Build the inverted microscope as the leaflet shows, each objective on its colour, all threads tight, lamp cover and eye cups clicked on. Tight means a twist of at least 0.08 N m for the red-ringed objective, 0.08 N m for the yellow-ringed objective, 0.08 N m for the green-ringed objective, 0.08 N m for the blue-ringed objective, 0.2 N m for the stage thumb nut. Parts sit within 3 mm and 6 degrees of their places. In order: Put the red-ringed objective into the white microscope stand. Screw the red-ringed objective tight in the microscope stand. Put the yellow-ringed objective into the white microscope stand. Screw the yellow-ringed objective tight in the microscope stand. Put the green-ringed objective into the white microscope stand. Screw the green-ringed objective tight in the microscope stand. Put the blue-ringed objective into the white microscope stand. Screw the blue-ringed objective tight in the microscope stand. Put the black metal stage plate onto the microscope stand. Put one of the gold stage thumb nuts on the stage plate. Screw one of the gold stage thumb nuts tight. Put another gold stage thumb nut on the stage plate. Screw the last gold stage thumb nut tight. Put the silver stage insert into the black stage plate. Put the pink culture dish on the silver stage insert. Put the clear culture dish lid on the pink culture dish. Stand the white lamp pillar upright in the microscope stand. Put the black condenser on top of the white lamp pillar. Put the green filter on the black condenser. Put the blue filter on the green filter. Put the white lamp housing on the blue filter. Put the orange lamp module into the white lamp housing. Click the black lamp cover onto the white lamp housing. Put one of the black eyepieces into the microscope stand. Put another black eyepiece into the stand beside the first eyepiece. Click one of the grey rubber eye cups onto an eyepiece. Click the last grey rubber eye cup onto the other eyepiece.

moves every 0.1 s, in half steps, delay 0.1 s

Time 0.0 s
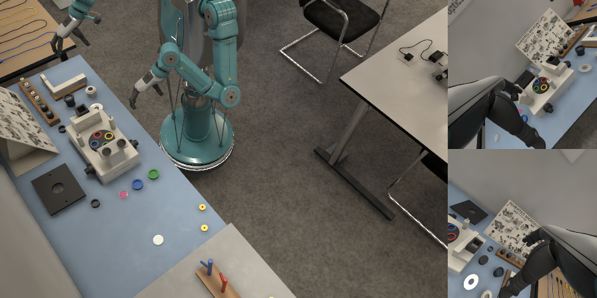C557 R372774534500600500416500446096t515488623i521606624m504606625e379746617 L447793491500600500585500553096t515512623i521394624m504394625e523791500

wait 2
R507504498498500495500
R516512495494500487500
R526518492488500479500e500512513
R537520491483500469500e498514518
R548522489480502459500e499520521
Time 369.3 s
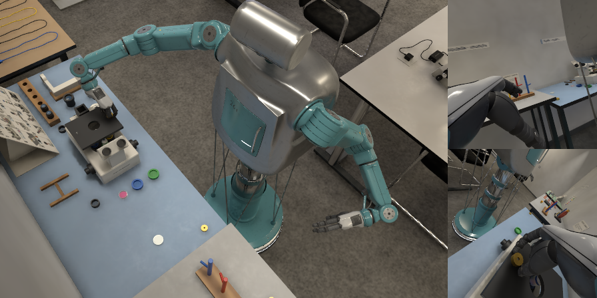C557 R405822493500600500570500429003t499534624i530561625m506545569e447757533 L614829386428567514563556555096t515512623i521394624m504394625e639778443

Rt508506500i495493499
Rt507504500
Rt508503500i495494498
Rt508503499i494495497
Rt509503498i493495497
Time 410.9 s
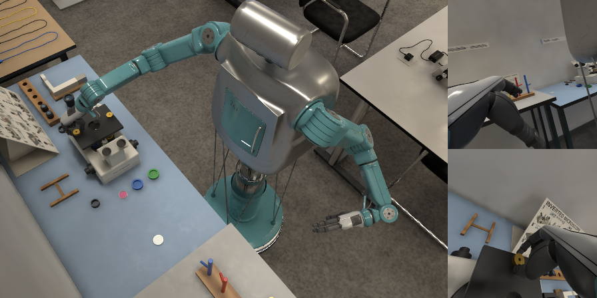C557 R376822469499600500403499475011t511528625i518563626m506545569e454772526 L614829386428567514563556555096t515512623i521394624m504394625e639778443

Rt503499500i497501500
Rt502496500i499504500
Rt500496500i501504500
Rt494498500i506502500
Rt488502500i511498500
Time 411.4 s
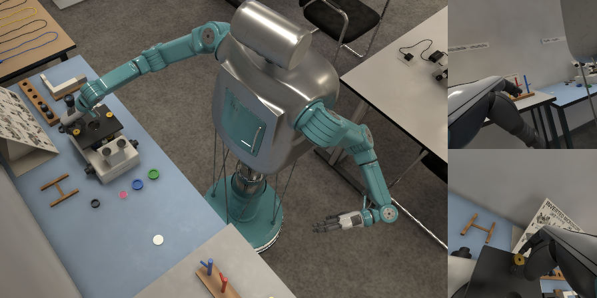C557 R376822469499600500403499475017t514524625i517568626m506545569e454772526 L614829386428567514563556555096t515512623i521394624m504394625e639778443

Rt485507500i513494500
Rt489508500i510492500
Rt497509499i504492499
Rt504509499i498491498
Rt508509499i495491498
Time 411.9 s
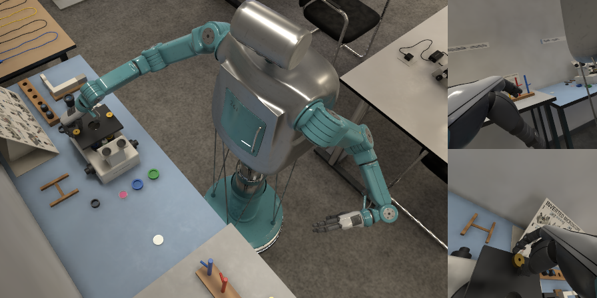C557 R376822469499600500403499475003t500534625i530558626m506545569e454772526 L614829386428567514563556555096t515512623i521394624m504394625e639778443

Rt508506500i495494499
Rt507505500
Rt508505499i495495498
Rt509505499i495495498
Rt510505499i494496498
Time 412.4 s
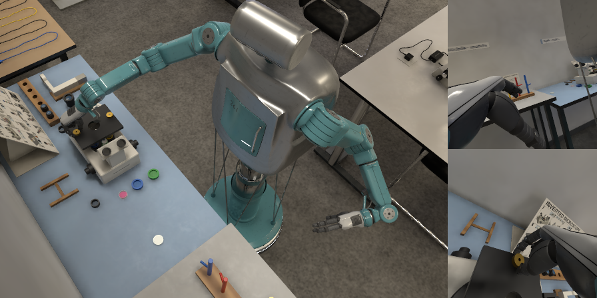C557 R376822469499600500403499475005t503532625i525560626m506545569e454772526 L614829386428567514563556555096t515512623i521394624m504394625e639778443

Rt511505499i494495498
Rt512506498i494494497
Rt511507498i494493497
Rt509508498
Rt504500500i497500500
